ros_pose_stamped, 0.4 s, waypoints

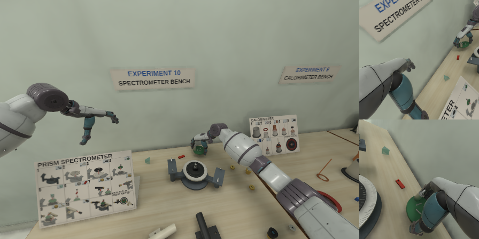R 822 -192 916, -1 -1 -100, 71 71 -1, 84, tips 22 7 154, 30 111 155, 6 112 154. L 665 358 1206, 1 0 -100, -94 34 -1, 119, tips 22 38 135, 30 -153 136, 5 -155 138. Base. Head -3 29. Camera 144 -5 1558, 87 -5 -48, -6 -100 0
right_pose: {position: {x: 0.8218, y: -0.1917, z: 0.9162}, orientation: {x: -0.383, y: -0.924, z: 0.005, w: 0.004}}
right_gripper: {position: 0.0837}
right_thumb: {thumb_x: 0.0218, thumb_y: 0.0073, thumb_z: 0.1538}
right_index: {index_x: 0.0302, index_y: 0.1112, index_z: 0.1554}
right_middle: {middle_x: 0.0057, middle_y: 0.1116, middle_z: 0.1543}
left_pose: {position: {x: 0.6651, y: 0.3579, z: 1.2062}, orientation: {x: -0.573, y: 0.820, z: -0.002, w: 0.003}}
left_gripper: {position: 0.1190}
left_thumb: {thumb_x: 0.0215, thumb_y: 0.0378, thumb_z: 0.1350}
left_index: {index_x: 0.0297, index_y: -0.1534, index_z: 0.1363}
left_middle: {middle_x: 0.0054, middle_y: -0.1546, middle_z: 0.1378}
base: {forward: 0.0000, left: 0.0000, turn_left: 0.000}
head: {pan: -0.056, tilt: 0.503}

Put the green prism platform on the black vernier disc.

right_pose: {position: {x: 0.7916, y: -0.1802, z: 1.0111}, orientation: {x: -0.556, y: -0.831, z: 0.005, w: 0.006}}
right_gripper: {position: 0.0687}
right_thumb: {thumb_x: 0.0224, thumb_y: 0.0267, thumb_z: 0.1535}
right_index: {index_x: 0.0298, index_y: 0.0990, index_z: 0.1557}
right_middle: {middle_x: 0.0058, middle_y: 0.1044, middle_z: 0.1538}
left_pose: {position: {x: 0.6642, y: 0.3580, z: 1.2067}, orientation: {x: -0.573, y: 0.820, z: -0.002, w: 0.003}}
left_thumb: {thumb_x: 0.0217, thumb_y: 0.0378, thumb_z: 0.1349}
left_middle: {middle_x: 0.0055, middle_y: -0.1548, middle_z: 0.1377}
